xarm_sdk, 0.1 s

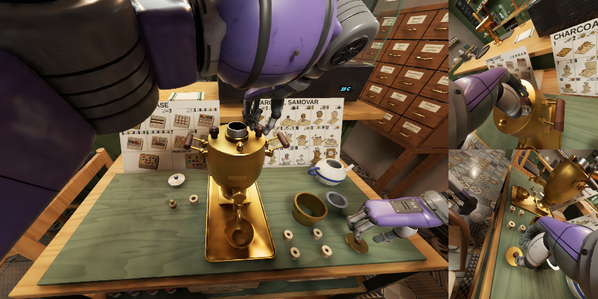R 316 -402 69, 0 0 -100, 46 89 0, 28, tips 15 26 124, 23 68 125, 6 68 126, -10 40 66. L 528 -154 288, 0 0 -100, -84 -55 0, 21, tips 15 -28 124, 24 -63 126, 6 -65 125, -10 -40 65. Base. Head -8 37. Camera 196 -12 478, 79 -11 -60, -14 -99 0
right.set_servo_cartesian([316.0, -402.0, 69.3, -180.0, -0.2, 152.7])
right.set_gripper_position(244)
right.move_thumb(15.0, 25.5, 124.5)
right.move_index(23.3, 68.0, 125.4)
right.move_middle(5.8, 68.1, 125.5)
right.move_ring(-9.8, 40.2, 66.1)
left.set_servo_cartesian([527.6, -153.6, 287.7, -179.9, -0.1, -56.9])
left.set_gripper_position(182)
left.move_thumb(15.1, -28.5, 124.3)
left.move_index(24.0, -63.5, 125.8)
left.move_middle(6.3, -64.6, 124.9)
left.move_ring(-9.8, -40.1, 65.0)
base.move(0.0, 0.0, 0.0)
head.move(-8.0, 37.1)

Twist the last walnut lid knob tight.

right.set_servo_cartesian([316.1, -402.2, 69.2, -180.0, -0.2, 152.7])
right.move_thumb(15.1, 25.6, 124.5)
right.move_index(23.4, 68.1, 126.1)
right.move_middle(5.8, 68.1, 125.6)
right.move_ring(-9.8, 40.2, 66.2)
left.set_servo_cartesian([527.4, -153.8, 287.7, -179.9, -0.1, -61.4])
left.set_gripper_position(43)
left.move_thumb(16.0, -35.5, 122.3)
left.move_index(22.8, -57.9, 124.1)
left.move_middle(6.3, -61.0, 123.8)
left.move_ring(-9.8, -40.1, 62.6)
